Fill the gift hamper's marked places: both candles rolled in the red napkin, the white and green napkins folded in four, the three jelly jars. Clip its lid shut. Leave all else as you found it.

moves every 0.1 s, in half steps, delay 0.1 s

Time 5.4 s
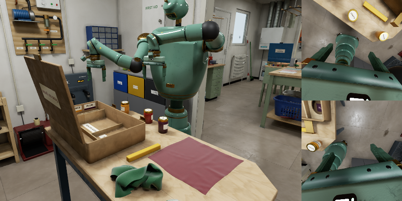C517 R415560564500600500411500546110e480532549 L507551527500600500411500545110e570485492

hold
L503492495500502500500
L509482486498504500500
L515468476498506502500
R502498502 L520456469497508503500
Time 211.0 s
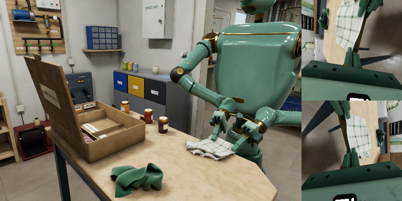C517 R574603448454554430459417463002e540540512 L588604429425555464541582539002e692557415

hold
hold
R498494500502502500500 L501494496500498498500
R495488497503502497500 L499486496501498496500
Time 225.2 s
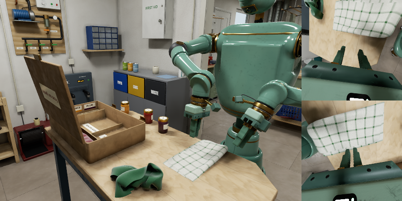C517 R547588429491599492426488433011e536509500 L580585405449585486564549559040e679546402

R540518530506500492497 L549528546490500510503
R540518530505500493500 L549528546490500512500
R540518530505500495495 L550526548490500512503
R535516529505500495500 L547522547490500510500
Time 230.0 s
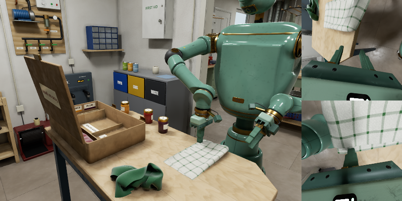C517 R559606449500600500426500432000e532517507 L601596425436573474555566551050e704551414

hold
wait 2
R502496502
R502490500
R503486497
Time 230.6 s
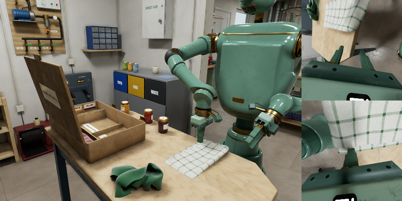C517 R559605449501600500427500432000e531517507 L601596425436573474555566551050e704551414

R507484494500502500500
R512486489
R515488486
R519492483
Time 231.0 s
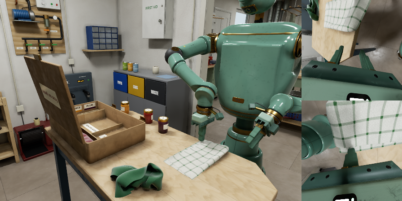C517 R561603448501600500426500433000e532515506 L601596425436573474555566551050e704551414

R519496483
R517502486
R512506491
R507508494
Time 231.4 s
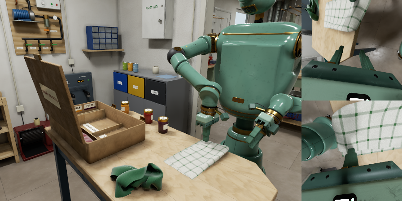C517 R565602444501600500426501433000e535516502 L601596425436573474555566551050e704551414

R502510498
hold
hold
hold
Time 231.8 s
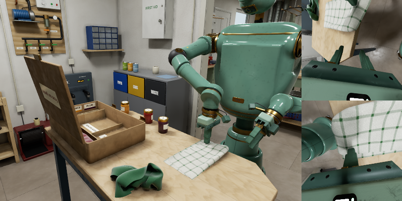C517 R565604444501600500426501433000e536517502 L601596425436573474555566551050e704551414

hold
hold
hold
R500502502
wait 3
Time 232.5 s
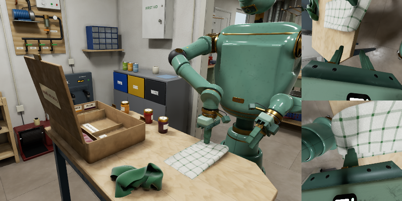C517 R565604444501600500426500433000e536517502 L601596425436573474555566551050e704551414

R502500500
hold
R498500500
R495500503
R493502506
R493502506
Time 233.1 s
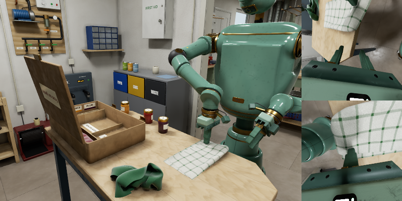C517 R565604444501600500426500433000e536517502 L601596425436573474555566551050e704551414

R493500504
R493500504
R493500504
R493500506
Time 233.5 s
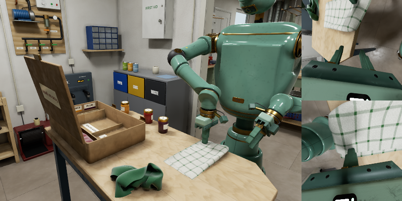C517 R563605445501600500426500433000e535517503 L601596425436573474555566551050e704551414

R493500506
R493500504
R493502504
R491502504
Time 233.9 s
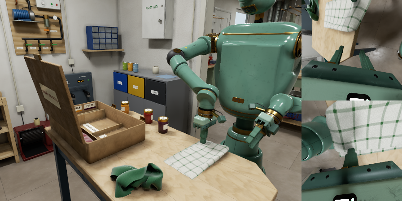C517 R561605445501600500426500433000e534517505 L601596425436573474555566551050e704551414

R493500506
hold
hold
hold
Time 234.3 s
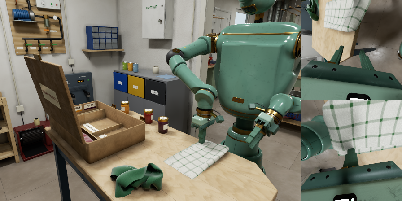C517 R560605446501600500426500433000e533517505 L601596425436573474555566551050e704551414

R503496497
R505492497
R509490496500498502500
R513490495
R517492494
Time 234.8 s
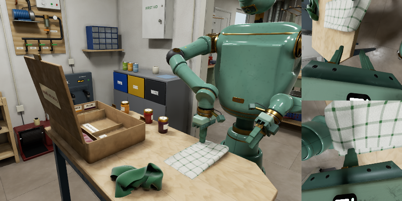C517 R561604446500600500426500432000e534517505 L601596425436573474555566551050e704551414

R519496492
R515502493
R509508496
R504512499
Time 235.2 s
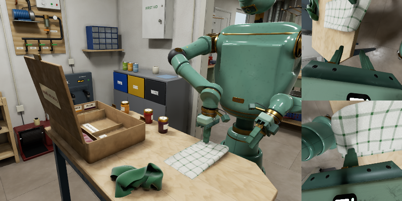C517 R565603444500600500427500432000e535517502 L601596425436573474555566551050e704551414

R502512500
hold
hold
hold
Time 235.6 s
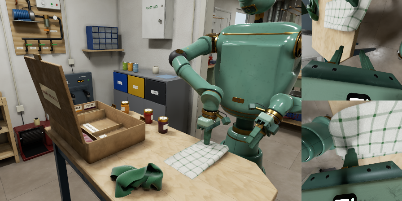C517 R565606444500600500426500432000e536518502 L601596425436573474555566551050e704551414

hold
hold
hold
R500502500
hold
R500502502
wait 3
R498500502
R495500503
R493502504
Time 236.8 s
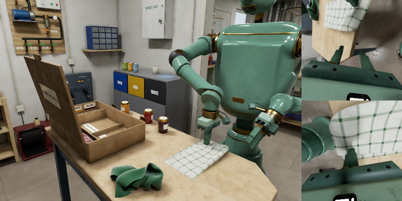C517 R565606444500600500427500432000e536518502 L601596425436573474555566551050e704551414

R493502504
R491500506
R491500506
R491502504
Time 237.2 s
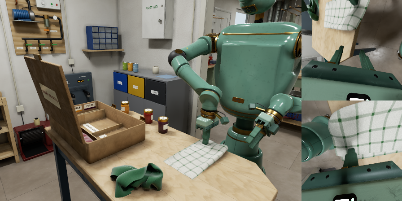C517 R564606445500600500427500432000e535518503 L601596425436573474555566551050e704551414

R491502504
R491500506
R491500506
R491502504
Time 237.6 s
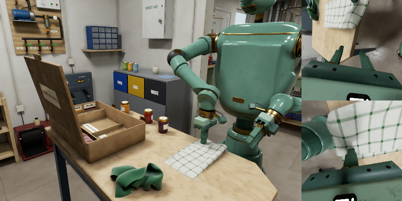C517 R562606446500600500427500432000e534518505 L601596425436573474555566551050e704551414

R493500504
R495500503
hold
hold
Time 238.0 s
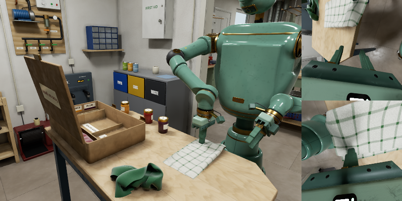C517 R560606446500600500427500432000e533518505 L601596425436573474555566551050e704551414

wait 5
R500502500
R500502502
R503500503
R503500505
R505502505
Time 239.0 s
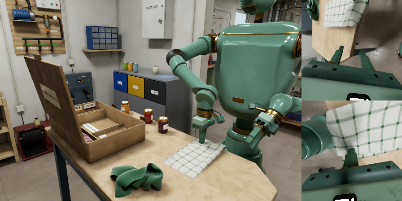C517 R560606446500600500427500432000e533518505 L601596425436573474555566551050e704551414

R505502505
R506500507
R506500507
R505502505
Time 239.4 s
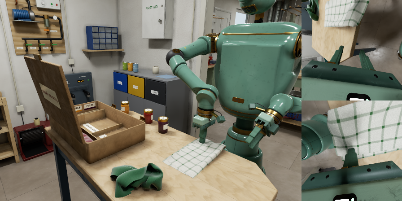C517 R561606448500600500427500432000e533518506 L601596425436573474555566551050e704551414

R505502505
R507500505
R505500505
hold
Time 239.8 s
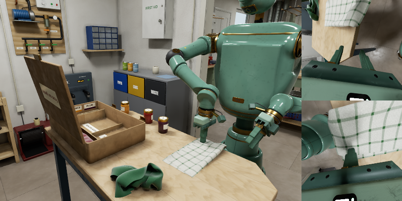C517 R562606448500600500427500432000e533518506 L601596425436573474555566551050e704551414

hold
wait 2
R502490502
R507480503498500500514
R509474504495500503507
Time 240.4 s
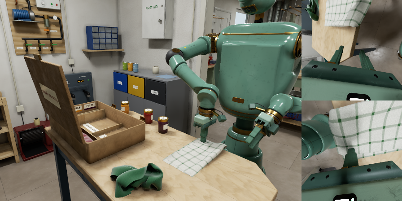C517 R563604449500600500427500432000e533517506 L601596425436573474555566551050e704551414

R508476508490500508511
R508486510485500514500
R511492512479500517514
R511496514478498519500
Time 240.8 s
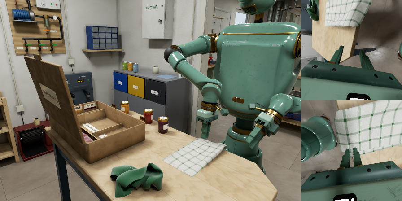C517 R565601450493599491427488433018e531513507 L601596425436573474555566551050e704551414

R511496514476498520507
R511496512476500520500
R511496514476500520507
R513496513478498519500
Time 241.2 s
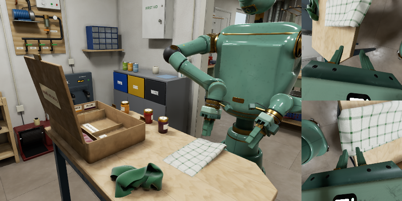C517 R567600453479594474430467436032e530513509 L601596425436573474555566551050e704551414

R513496511478498519504
R510502510476498522500
R510508510476498522505
R512512508478498519500
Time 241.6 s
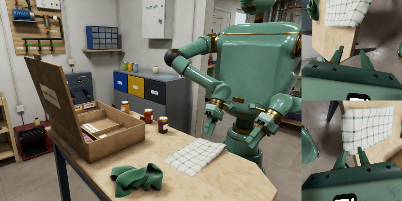C517 R569600455466584458438447443041e531517508 L601596425436573474555566551050e704551414

R512512508478498519504
R512512508476496522500e520558508
R512512508476496522503e521568520
R510512506480498519500e519570531
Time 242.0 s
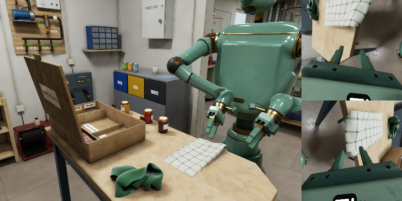C517 R571602457456570444448429452048e535527508 L601596425436573474555566551050e704551414

R508510506481498517500e518564533
R508508506485498514500e515548523
R505506505488498511500
R504502501493498506500
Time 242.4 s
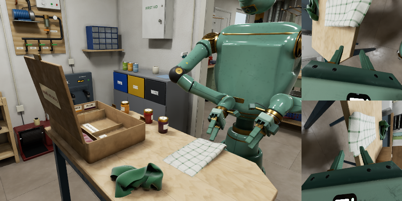C517 R573604458450558435457419461048e539540514 L601596425436573474555566551050e704551414

R502500502497500503505
hold
R500500500500500500500
R498498500500500500497
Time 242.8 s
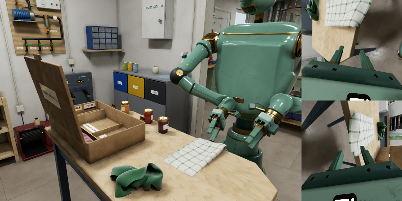C517 R574604458449555434459417463053e540542515 L601596425436573474555566551050e704551414

hold
hold
hold
R499508496500500500496
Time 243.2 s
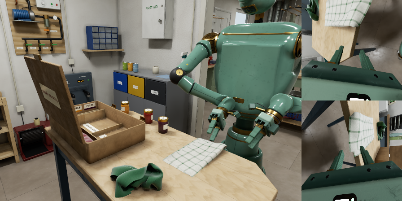C517 R573604458449555434459417463050e540542515 L601596425436573474555566551050e704551414

R496516491502500500492e502504502
R489518486e500500502
R480514484500500500496e495498503
R478510482e494492499
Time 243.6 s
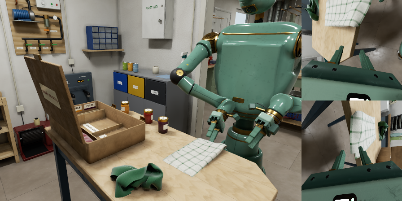C517 R572607456449556434458417462038e540543515 L601596425436573474555566551050e704551414

R480504482500498500492e493488497
R487498489e493488497
R495496497500500500490
R502494502
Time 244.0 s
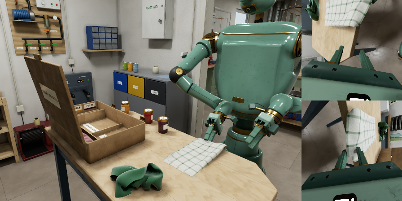C517 R568608453449555434459417462020e539541514 L601596425436573474555566551050e704551414

R505492503500500500490
R505492505
R505494505500500500495
R507496505500500498495
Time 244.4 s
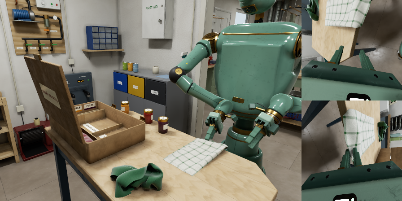C517 R569606453449555434459417462002e539541515 L601596425436573474555566551050e704551414

R507498505
R503500503500500500500
hold
hold
hold
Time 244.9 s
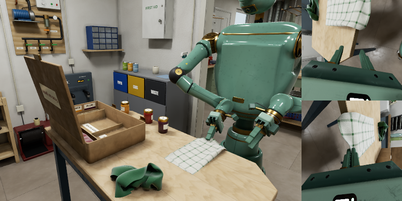C517 R570606454450556434458417462002e539541515 L601596425436573474555566551050e704551414

hold
R502498500500500500507
hold
hold
hold
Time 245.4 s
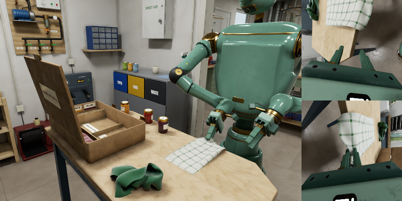C517 R570606454450556434458417462009e539542515 L601596425436573474555566551050e704551414

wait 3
R501498504
R503496505
R503496505
R503496505
R503494505
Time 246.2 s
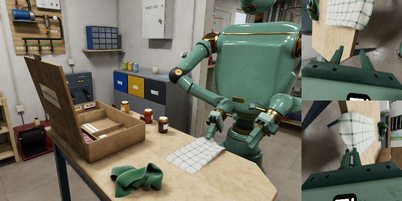C517 R570606455450556434458417462009e539542516 L601596425436573474555566551050e704551414

R503494505
R503496505
R503498503
R502498502
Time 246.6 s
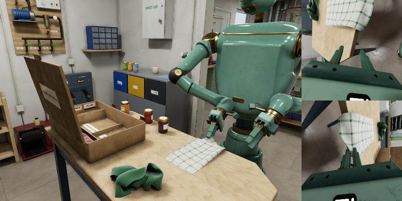C517 R571605456450556434458417462009e539542517 L601596425436573474555566551050e704551414

hold
hold
hold
hold
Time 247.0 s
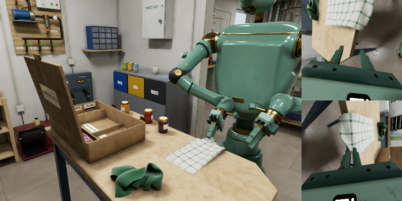C517 R571605456450556434458417462009e539542517 L601596425436573474555566551050e704551414

hold
R500500502500500500495
hold
hold
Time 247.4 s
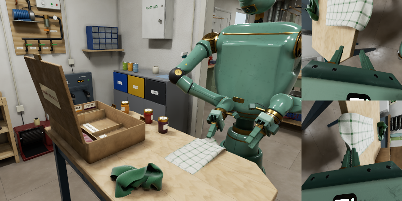C517 R571605456450556434458417462002e539542517 L601596425436573474555566551050e704551414

R500498500
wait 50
R498498502
R495496503
R493494504
R491494504
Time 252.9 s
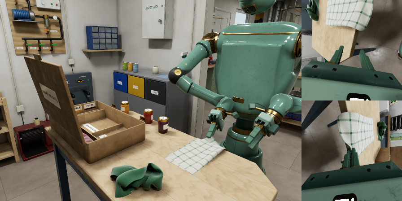C517 R571604456450556434458417462002e538542517 L601596425436573474555566551050e704551414

R489496505e492488500
R487496505
R487498505
R487500505
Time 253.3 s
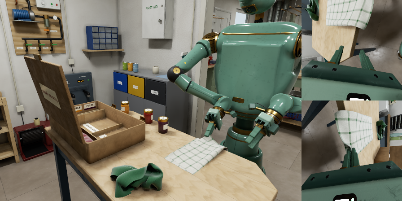C517 R568603457450556434458417462002e536540518 L601596425436573474555566551050e704551414

R487502505
R489504505
R493504504
R494502501e496504509
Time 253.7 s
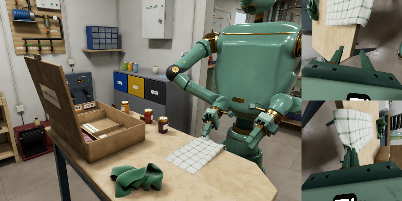C517 R566604458450556434458417462002e535539519 L601596425436573474555566551050e704551414

R496500501
hold
hold
hold
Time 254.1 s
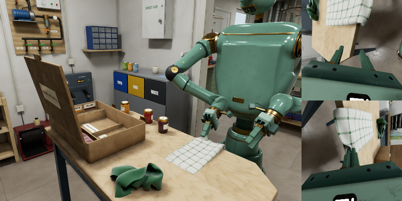C517 R565604458450556434458417462002e534539520 L601596425436573474555566551050e704551414

R498498502
R497498505
R495498507
R495500507
R494500508
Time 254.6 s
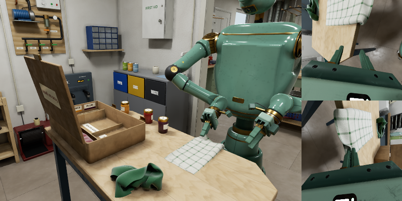C517 R564604459450556434458417462002e533539521 L601596425436573474555566551050e704551414

R494498510e496506519
R494498508e497510523
R497500507e498510519
R498500502
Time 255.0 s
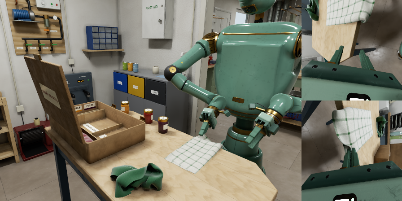C517 R563604461450556434458417462002e532540525 L601596425436573474555566551050e704551414

hold
R500498500
hold
R500498500500500500508
hold
